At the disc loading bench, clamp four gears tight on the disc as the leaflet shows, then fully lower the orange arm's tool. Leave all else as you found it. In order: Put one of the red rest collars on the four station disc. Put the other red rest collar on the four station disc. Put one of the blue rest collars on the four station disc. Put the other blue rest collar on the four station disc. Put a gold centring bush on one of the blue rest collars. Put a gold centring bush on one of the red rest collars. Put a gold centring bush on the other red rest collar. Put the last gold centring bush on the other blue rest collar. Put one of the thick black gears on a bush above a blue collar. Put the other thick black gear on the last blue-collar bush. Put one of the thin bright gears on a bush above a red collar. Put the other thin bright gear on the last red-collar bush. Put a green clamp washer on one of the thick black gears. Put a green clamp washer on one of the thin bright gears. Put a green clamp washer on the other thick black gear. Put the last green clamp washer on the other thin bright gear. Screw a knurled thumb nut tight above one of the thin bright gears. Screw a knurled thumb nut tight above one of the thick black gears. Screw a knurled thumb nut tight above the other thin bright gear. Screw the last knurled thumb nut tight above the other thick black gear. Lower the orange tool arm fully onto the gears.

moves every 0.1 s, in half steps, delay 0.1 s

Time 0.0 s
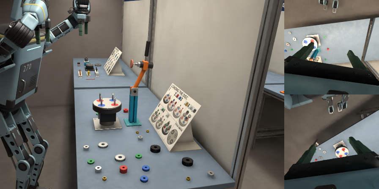C519 R358552614500600500508500600110e357535546 L401544679500600500508500600110e374525741

hold
R502508500 L502508500
R506522499500500502500e514524499 L506526501500500502500e515524501
R508540500501500504500e527542500 L508544500501500504500e523544503
R508554500e531554501 L508558500e526554506
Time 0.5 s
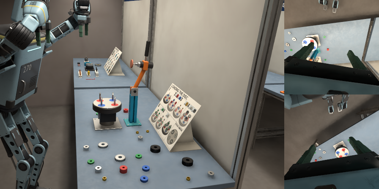C519 R359556614499600500508500600110e358536546 L402549679499600500508500600110e374527741

R508554500501500504500e525552500 L500544500e512540509
R512566499500500508500e528566498 L496542501e512542507
R518568498500500510500e531572499 L496540499e511542504
R520562497500500510500e527568500 L498534499e507536503
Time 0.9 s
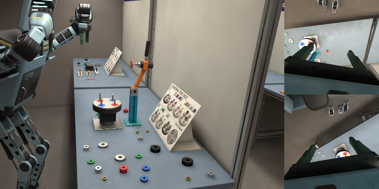C519 R362570614494600501508500600110e365550545 L403559679498600500508500600110e379538743

R518560498500500510500e522564499 L498534500e505536503
R514558499500500508500e520562499 L496532501e505538503
R512558499502500508500e518562500 L494532501500500498500e505538503
R510546500501500506500e515550501 L496526499e500532502
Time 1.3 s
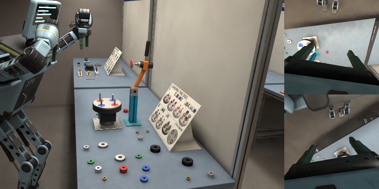C519 R365583613487599501508500600110e370564545 L402567679499600500508500600110e381546743

R506526499e509532502 L496512499500500498500e498522499
hold
hold
hold
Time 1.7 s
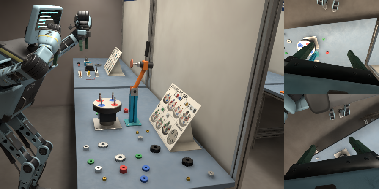C519 R366587613485599501508500600110e372572545 L401569679500600500508500600110e380551743

hold
hold
B500499501
B502496502
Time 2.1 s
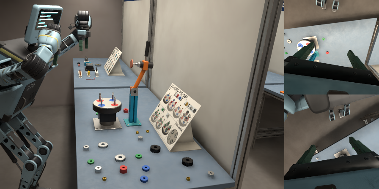C519 R366587613485599501508500600110e372572545 L401569679500600500508500600110e380551743

R500500500 B503493504
B505489506
B507485508
B508482510
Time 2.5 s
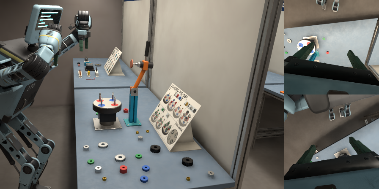C519 R368587611485599501507500600110e374572543 L402569677500600500507500600110e380551741

B509479512
B511476514
B512473515
B514471516
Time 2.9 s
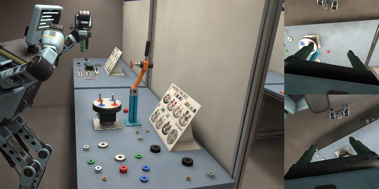C519 R373587604485599501503500600110e381572537 L405569671500600500503500600110e381551735

B515469518
B516467520
B516465520
B517463521
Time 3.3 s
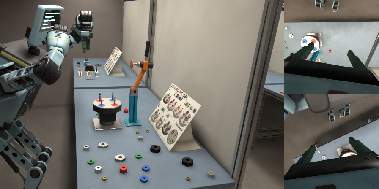C519 R382587594485599500497500600110e393572528 L409569663500600500497500600110e382551726

B517462521
B517462522
B518462522
B518462522
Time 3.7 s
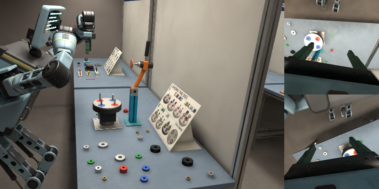C519 R392587582485599499491500600110e407572518 L415569653500600500491500600110e383551714

B518461522
B517462521
B517463521
B517465520
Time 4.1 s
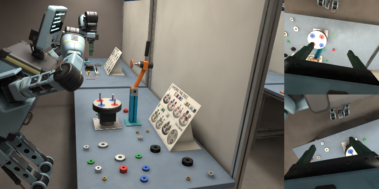C519 R403587571485599498484500599110e423572508 L422569643500600500484500599110e386551703

B516466519
L500500502 B514468518
B513470517
B512473516
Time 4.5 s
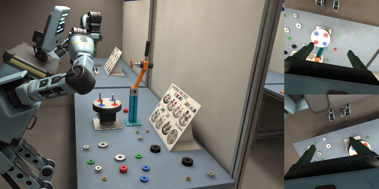C519 R413588563485599497479500598110e437572501 L428569636500600500479500598110e389551693

B511476514
B510479512
B509482510
B507486508
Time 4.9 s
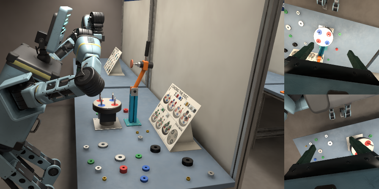C519 R421587557485599497475500597110e447572496 L432569631500600500475500597110e391551686

B505489506
B503492505
hold
hold
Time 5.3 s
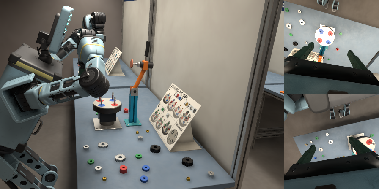C519 R424588555485599496473500596110e452572494 L434569629500600500473500596110e392551682

hold
hold
hold
hold
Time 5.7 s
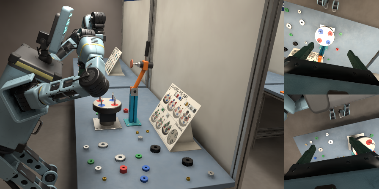C519 R424587555486599496473500596110e453572494 L434569629500600500473500596110e392551682

R510508491e493498481 L506510509
R520518481e488500460 L515522519
R532528468e480502441 L525534529
R542534459501500498492e473502430 L535542535500500500492
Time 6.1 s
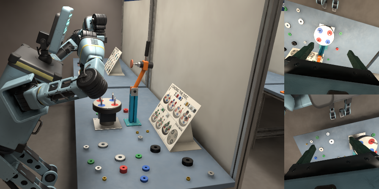C519 R427590552486599496473500596110e451572490 L436572632500600500473500596110e392553684

R549538454e468502423 L543554541
R554540450501500496491e462500425 L546556547500500500491e501526522
R556546448501500496500e463510431 L547560551
R557548446501500496492e467520438 L547558551500500500492
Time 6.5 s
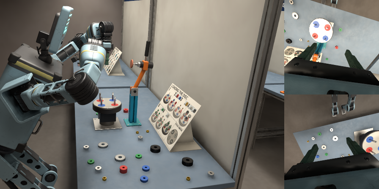C519 R438599542487599497473500596093e445572474 L445584641499600500473500596093e393559688

R559546447501500496500 L546558549e499522515
R559544447501500496491 L546562549500500498491e498516511
R557542446501500496500 L546558549
R557542446501500494492 L546556549502500500492
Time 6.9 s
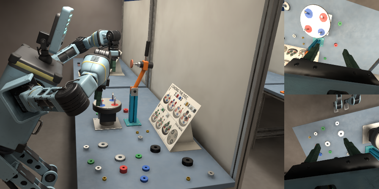C519 R450609530490599498473499596076e439579462 L456597652500600499473500596076e394564691

R557544446e475528465 L548558548502500500500
R557546446499500496491 L546560549500500500491
R558546448501500496500 L540564546
R556546448501500496500 L534570541
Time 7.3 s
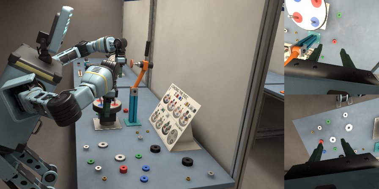C519 R462619518493600498473500596059e433586455 L466610662499600500473500596059e397571692

R556546448501500494500 L533570537
R556550448 L532574533
R554556450501502496500 L530580530
R551560455501500496503 L524584525501500498503e509532502
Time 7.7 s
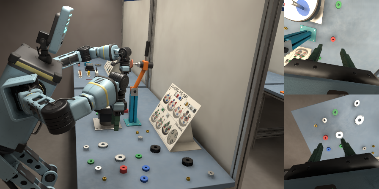C519 R474629507496600499473500596059e429592450 L473625670499600500473500596059e400579693

R544566461501500496500 L517586519
R537572467501500494500 L511586514500500500496
R529582473501500496496 L508590508500500500500
R521584483501500496500 L505586503
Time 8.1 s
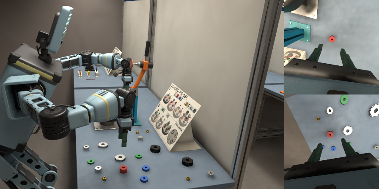C519 R483644499499600500473500596061e427596448 L476644674499600500473500596058e402587693

R512576491 L501576504
R505562497e502508501 L501562504
R502546501 L500546502
R500530502 L502532500
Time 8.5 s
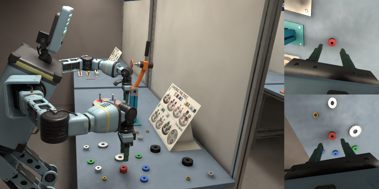C519 R486660497500600500473500596058e427600447 L477660674500600500473500596058e403595693

R498516500 L502516500
hold
R500500500
R500500500
R500502500500500500503 L500500500500500500503
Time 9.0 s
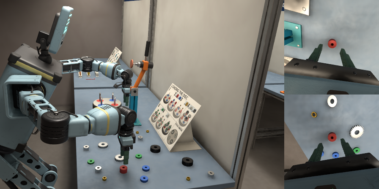C519 R486663497500600500473500596058e427600448 L477663674500600500473500596058e403597693

R498510500 L498510500
R498522499500500500493 L499520502500500500490
R498536499 L500534502
R498546499500502500496 L502542501
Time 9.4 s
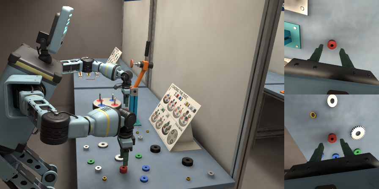C519 R485666497500600500473500596051e427601448 L477666675500600500473500596051e403598693

R496548501 L500546500
R494542501 L500540500e505514495
R496532501 L500532502
R498524499 L500522502
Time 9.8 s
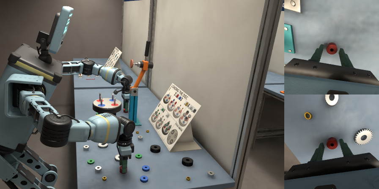C519 R484676497500600500474500597050e427603448 L477675675500600500473500596051e404603692

L500512502
hold
R500500500 L500500500
hold
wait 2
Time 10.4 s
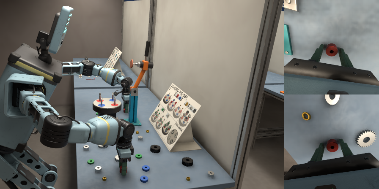C519 R484678497500600500474500597050e427604448 L477677675500600500473500596051e404604692

R500502500
hold
R500502502
hold
hold
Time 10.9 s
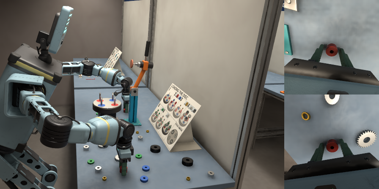C519 R484678497500600500474500597050e427604448 L477677675500600500473500596051e404604692

R500502500
hold
R500502500
R502502500
hold
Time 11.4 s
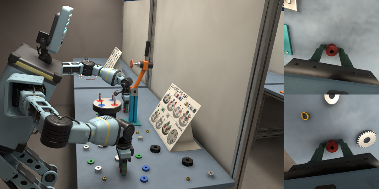C519 R484679497500600500474500597050e428605448 L477677675500600500473500596051e404604692

R500502500
hold
hold
R500502500
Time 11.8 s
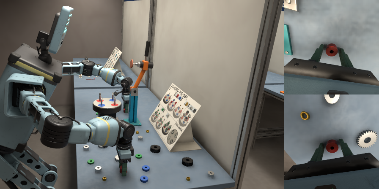C519 R485679497500600500474500597050e428605448 L477677675500600500473500596051e404604692

hold
hold
R500500500
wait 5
R500498500
R498496500
hold
hold
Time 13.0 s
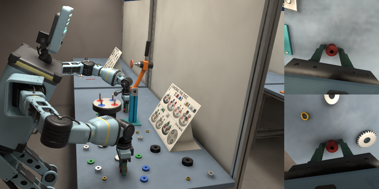C519 R484679497500600500474500597050e428605448 L477677675500600500473500596051e404604692

hold
R502500500500500500496 L500504500500500500495
R504500499500500500460 L500506500500500500460
R502500500500500500460 L500506500500500500460
R500500500500500500465 L500502500500500500465
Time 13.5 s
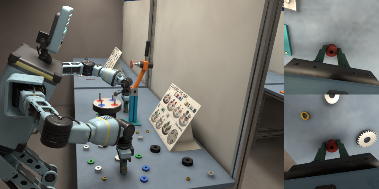C519 R485679497500600500474500597035e428605448 L477678675500600500473500596035e404604692

R500500500
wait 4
R500486500 L500494500
R500468500 L498484500
R500446502 L498470500
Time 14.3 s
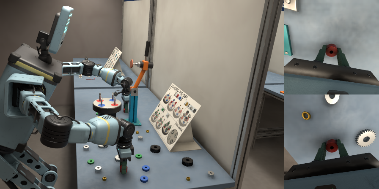C519 R485677497500600500474500597035e427604448 L477677675500600500473500596035e404604692

R501432504 L498460500
R500422510 L500452500
R498418519 L502450500
R497418530 L502448500
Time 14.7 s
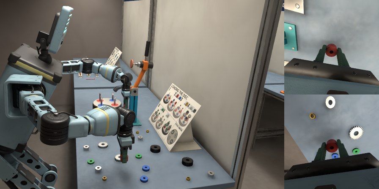C519 R485661498500600500474500597035e427601447 L477668675500600500473500596035e403600693

R495422542 L500448500
R492430553e528476524 L496448501
R486440563 L496448501
R485450569 L496448501
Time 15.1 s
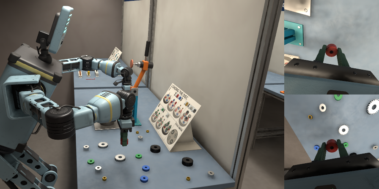C519 R483645508500600500474500597035e431597451 L476657675500600500473500596035e402595694

R485460575 L494450499
R486464581 L490452500
R487468585 L484454500
R486466588500498500500e542476556 L480454501
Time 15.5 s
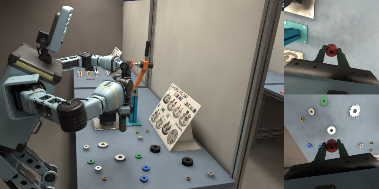C519 R480637525500600500474500597035e439594459 L475646675500600500473500596035e401590695

R486466588 L475454500
R487466585 L469458499
R487470583 L465462498
R485470584 L462464497e471476517
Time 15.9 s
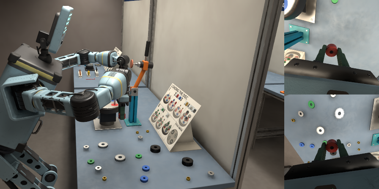C519 R478629544500600500473500596035e448589472 L469637675500600500473500596035e396586698

R483472584 L459468499
R483472584e523474573 L457470500e481490515
R483476584 L455474500
R483478586 L452476499
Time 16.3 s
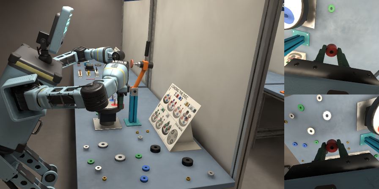C519 R474624562500600500473500596035e454584487 L460631675500600500473500596035e389582703

R484478588 L454474498e463486519
R483486586 L453482501
R483492586 L453482501
R481496587 L452484499
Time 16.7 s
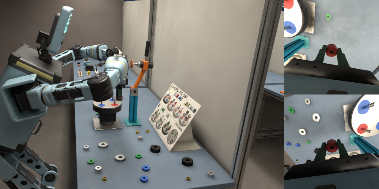C519 R471620581500600500473500596035e457580504 L450626675500600500473500596035e381580707

R479496587 L452480499
R477498586 L452478499
R474500584 L452480499
R477502575 L459484499
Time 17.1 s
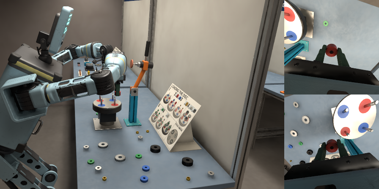C519 R466619600500600500473500596035e457579522 L439621675501600500473500596035e374580711

R482502562 L467486500e473492508
R488502546 L477488499
R491502533 L483492498
R495504515
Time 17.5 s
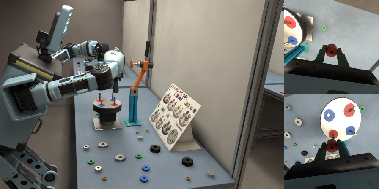C519 R463620612500600500473500596035e454578536 L433619675500600500473500596035e368579713

R499500504 L498498499
hold
hold
R500500500
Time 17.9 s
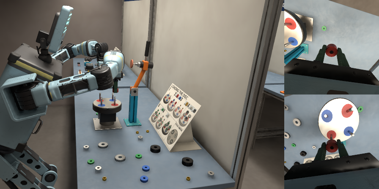C519 R462620613500600500473500596035e454578538 L432618674500600500473500596035e367579713

R500504500
R500510498
R498512499
R498510499
R498510499
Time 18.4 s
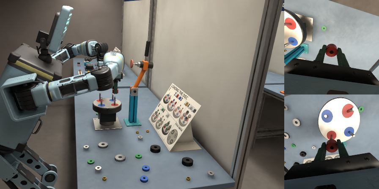C519 R462622613500600500473500596035e454579537 L432618674500600500473500596035e367579713

R500510498
R500510500
R498510500
R498510499
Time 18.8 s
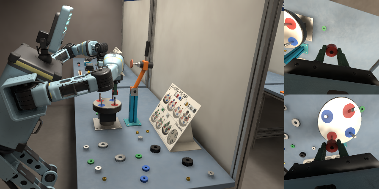C519 R462624613500600500473500596035e455580537 L432618674500600500473500596035e367579713

R500510498
R500510500
R500510500
R500508500
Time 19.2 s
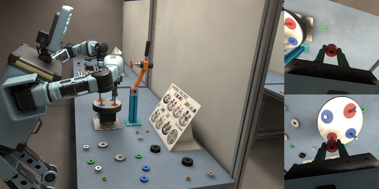C519 R462626613500600500473500596035e455582537 L432618674500600500473500596035e367579713

R500506500
R500506500
hold
R500504500
